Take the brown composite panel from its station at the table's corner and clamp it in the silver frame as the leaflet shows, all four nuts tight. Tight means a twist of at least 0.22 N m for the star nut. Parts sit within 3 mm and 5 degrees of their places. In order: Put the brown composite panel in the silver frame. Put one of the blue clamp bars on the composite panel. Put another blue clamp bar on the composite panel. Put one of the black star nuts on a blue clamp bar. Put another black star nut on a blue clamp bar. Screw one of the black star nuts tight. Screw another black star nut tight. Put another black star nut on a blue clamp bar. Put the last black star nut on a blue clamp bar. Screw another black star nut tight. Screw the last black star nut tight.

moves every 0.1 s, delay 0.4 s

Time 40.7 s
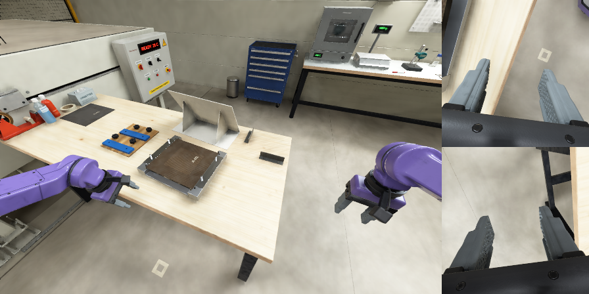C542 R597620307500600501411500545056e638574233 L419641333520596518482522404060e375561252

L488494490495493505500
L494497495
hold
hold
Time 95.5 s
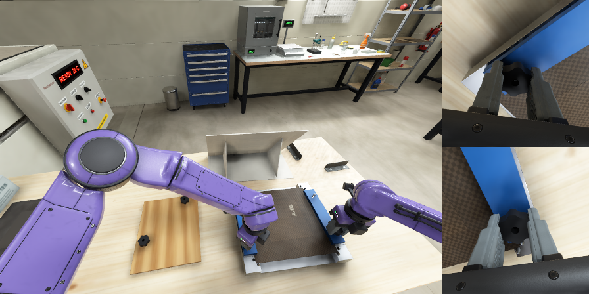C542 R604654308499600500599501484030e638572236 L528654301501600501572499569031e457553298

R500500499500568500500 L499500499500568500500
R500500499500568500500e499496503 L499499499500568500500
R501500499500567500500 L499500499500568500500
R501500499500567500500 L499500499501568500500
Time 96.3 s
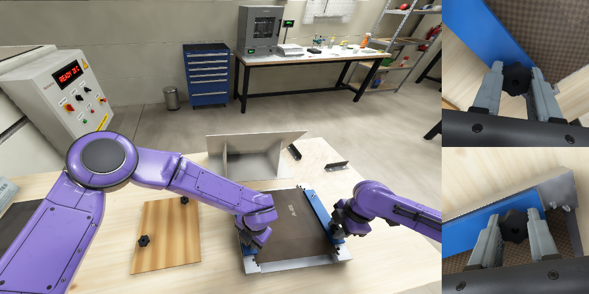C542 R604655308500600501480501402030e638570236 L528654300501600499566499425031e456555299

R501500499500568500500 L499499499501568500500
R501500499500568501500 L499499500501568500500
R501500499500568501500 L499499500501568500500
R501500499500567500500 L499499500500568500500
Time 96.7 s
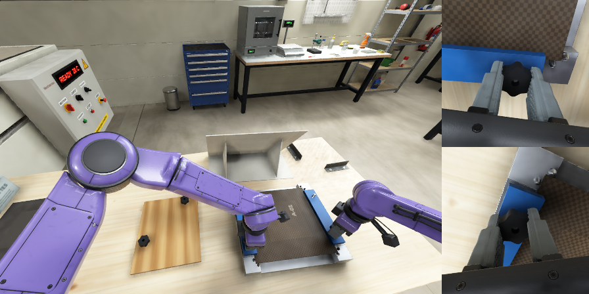C542 R604655308500600501416501446030e638570237 L528654300500600499492499400031e456556299

R500500499500567500500e500496501 L499499500500568499500e499498500
R500500499500567500500 L499499500500568499500
R500500500500567500500 L499499499500568499500
R500500500500567500500 L499500499500568499500
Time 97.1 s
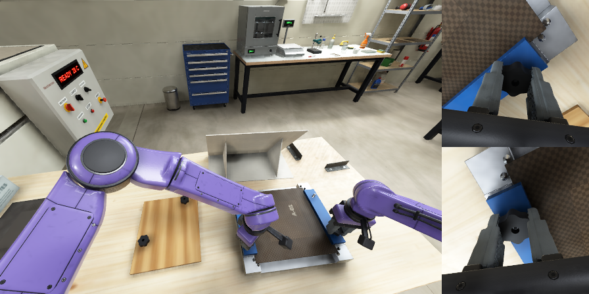C542 R603654308501600500403501524030e637569237 L528654300499600500422499437031e456555299

R500500500500568500500 L499499499500567500500
R500500500500565500500e499495502 L499499499500564500500
R500500500500552500500 L499499499500551500500
R500500500500536500516 L499500499500536500516
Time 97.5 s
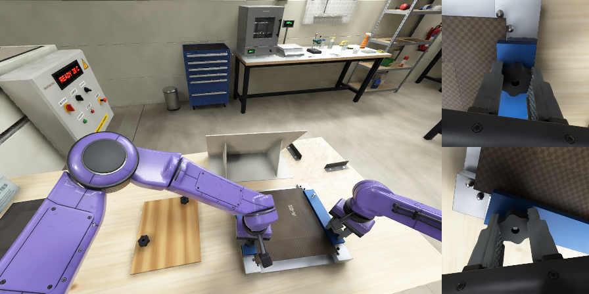C542 R603655309501600500450501586030e637569238 L527654300499600501401499513031e456556299

R500500499500520500500 L499500499500520500500
R500500499500506500500 L500500500500506500500
R500499499500481500500 L500500500500481500500
R500499500501457500500 L500500500500457500500e501498499
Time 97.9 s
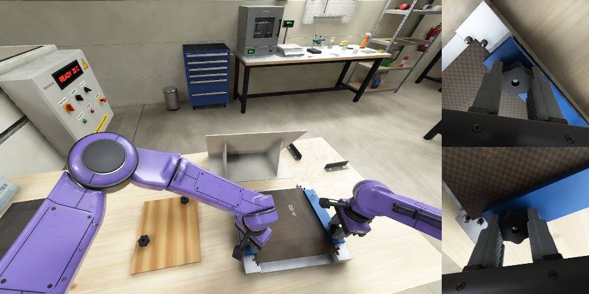C542 R604655309500600499519501598033e637567238 L527654300500600501433499574036e455556299

R500500500500440500500 L500499500500440500500
R500500500500434500500 L500499500500434500500
R499500500500433500500 L500499500500433499500
R499499500500433500500 L500500500500433499500e500497499
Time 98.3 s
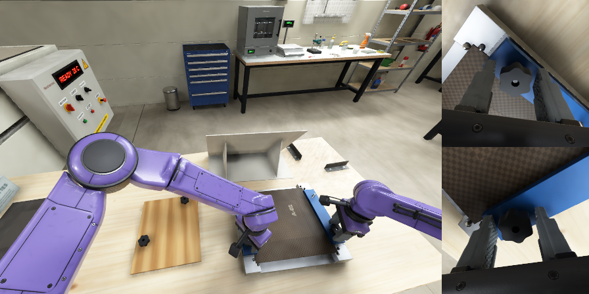C542 R604655309500600499518501598046e637567238 L527654300500600501433499574047e455556299

R499500500500433500500 L499500500500433499500
R500500500500433500500e500500500 L500500499500433500500
R501500500500433500500 L500500500500433500500
R501500500500433500500 L500500500500433500500
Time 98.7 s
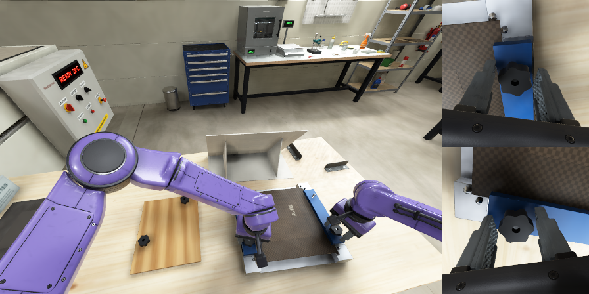C542 R604655308500600500444500583046e637568237 L527654300499600501400499506047e455556299

R501500500500433500500 L500500501500433500500
R500500500500432500500 L499500501500433500500
R500500500501432499500e500500500 L500500501500433499500e501498499
R499500500501433499500 L500500500500433499500
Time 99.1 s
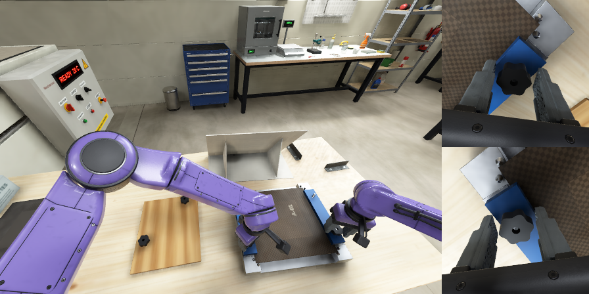C542 R604654308500600500402500517046e637569237 L527654300499600500427499432047e456555299

R499500500500433500500 L500500499500433500500
R499499500500433500500 L499500499500433500500
R500499500500433500500 L500500500500433500500
R500500500500433500500e500499499 L500500500500433500500e502497499
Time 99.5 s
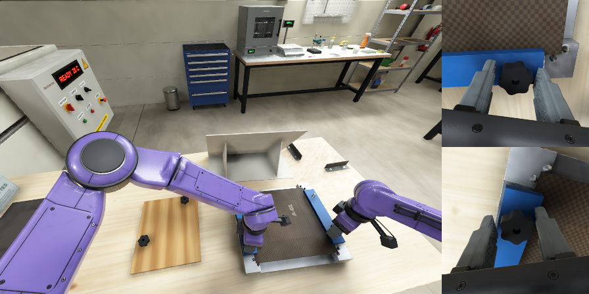C542 R604655308500600501420501440046e637570237 L528654300500600499498499400047e455555299

R500500500500433500500 L500500500500432500500
R500500500500433500500 L499499500500432500500
R500500500501433500500 L500500500500433500500
R500500500501433500500 L500500499500433500500
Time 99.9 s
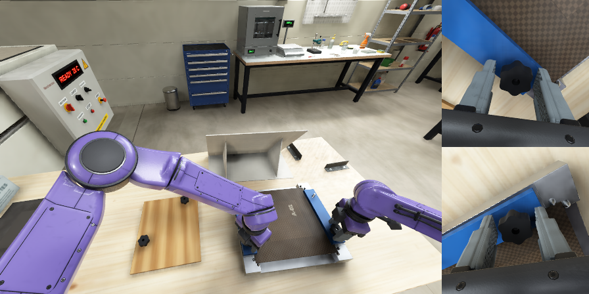C542 R604654308499600501487501401046e638570237 L528654300501600499571499429047e456555299

R500500500501433500500 L500500499500433500500e502496498
R500500500500433500500 L500500499500433500500
R500500500500433500500e500500501 L499500500500433500500
R499500500500435499500 L499500500500435500500
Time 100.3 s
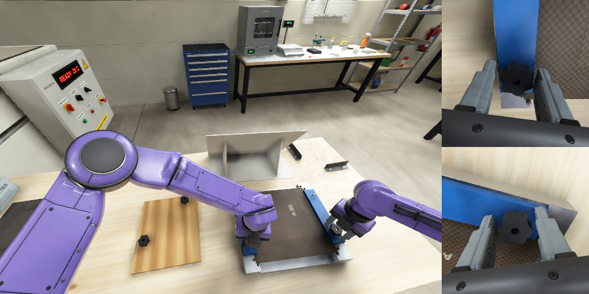C542 R605655308499600500562501422046e638571237 L528654301501600500600499502047e456554298

R499500500501448500500 L499500500500448500500
R499499500500464500460 L500500500500464500460
R500499499500480500460 L500500500500481500460
R500500499500490500460 L500499500500491500460
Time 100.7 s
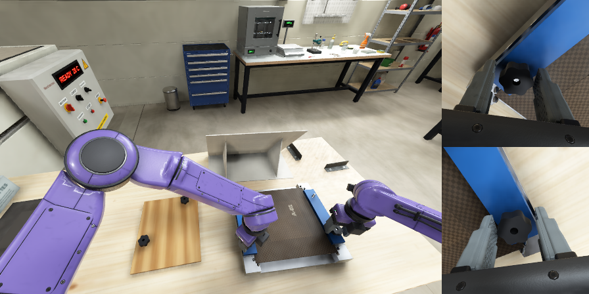C542 R605655309499600500600501490046e638572236 L528654301501600501568499573047e457553298

R500500500500497500469
hold
L500500500
L500500499500500500490
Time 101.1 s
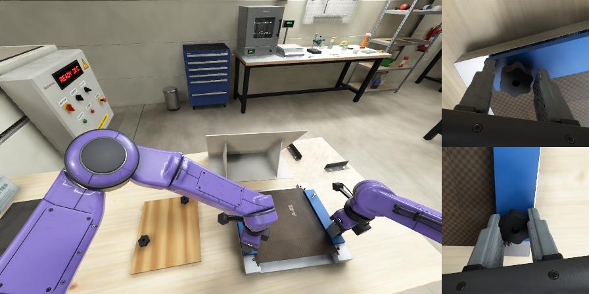C542 R604655309499600499595501532031e638572236 L528654301501600501532499595047e457553298

L500500499500500500490
L500500499500500500490
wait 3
R500500500500522500500 L500500499500522500500
R500500500500544500500 L500500499500545500500
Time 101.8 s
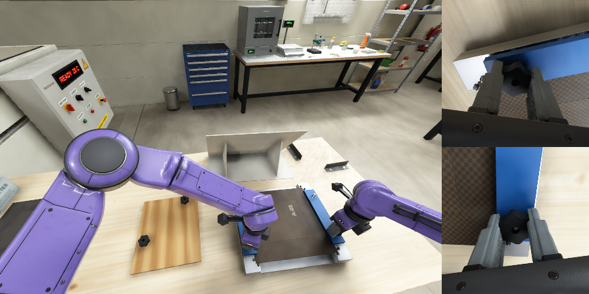C542 R604655309499600499594501534030e638572236 L528654301501600501530499595031e457553298

R501500499500562500500 L500500499500562500500
R501501499500566500500e499496500 L500501499500567500500e500501500
R501500499500567500500 L500500499500568501500
R501500499500567500500 L500500499500568501500
R501500500500567500500 L499500499500568501500
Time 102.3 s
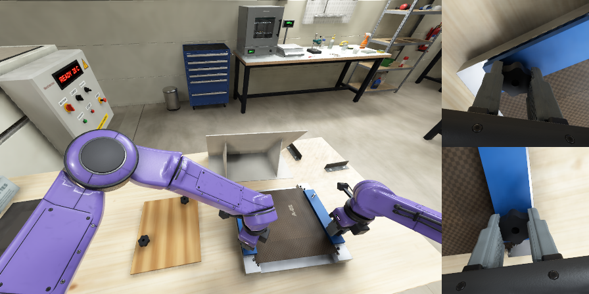C542 R604655308499600500600501504030e638572236 L528654301501600501558499582031e457554298

R501500500500567500500 L499500499500568501500
R500500500500567500500e500497501 L499500498500568501500
R500500500500568500500 L499500498500568501500
R501500500500568500500 L498501498500568500500e501499500
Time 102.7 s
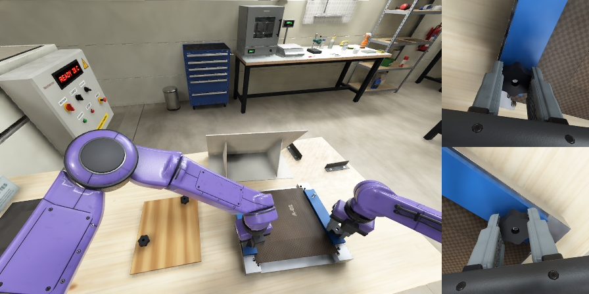C542 R604655308499600500572501431030e638571236 L528653301501600500599499516031e456554298

R501500499500568500500 L498501499501568500500
R501500499500567500500 L498501499501568500500
R500500499500567500500 L498501499501568500500
R500500499500567500500 L498501499501568500500
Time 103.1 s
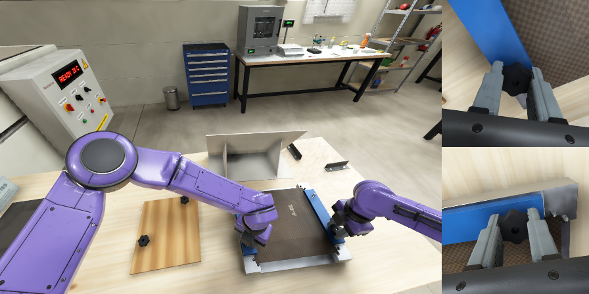C542 R604655308500600501500501400030e638570236 L528654300501600499580499440031e456555299

R500500499500567501500e499496501 L498501499501568500500
R501500499500567501500 L498500499501568500500
R501500499500567501500 L498500500501568500500
R501500499500568501500 L498500500501568500500e500498499
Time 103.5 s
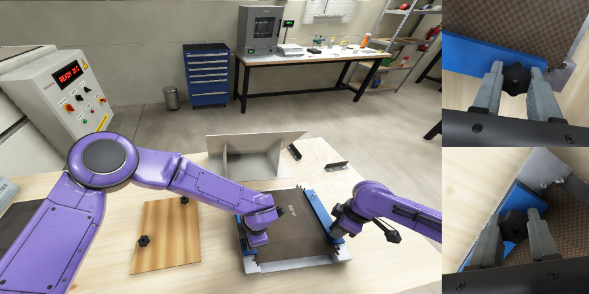C542 R603655308500600501428501431030e637570237 L528654300500600499512499401031e456555299

R501500499500568500500 L498500500501568500500
R500500499500567500500 L498500500500568500500
R500500498500567500500e500494499 L498500500500568499500
R500499499500567500500 L498500500500568499500
